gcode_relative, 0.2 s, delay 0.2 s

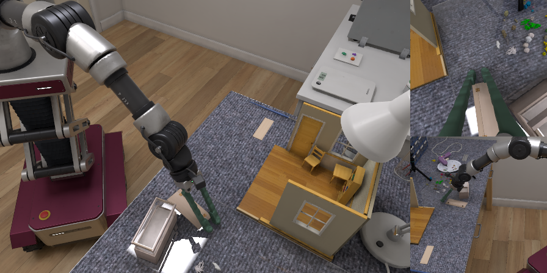R 677 543 23, 49 32 -81, 55 -84 0, 14. Camera 1007 416 746, -65 19 -74, 24 97 4

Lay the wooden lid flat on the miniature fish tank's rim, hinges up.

G91 G1 X-3.6 Y-3.0 Z-0.9 A0.2 B-0.4 C-0.1 S13.6
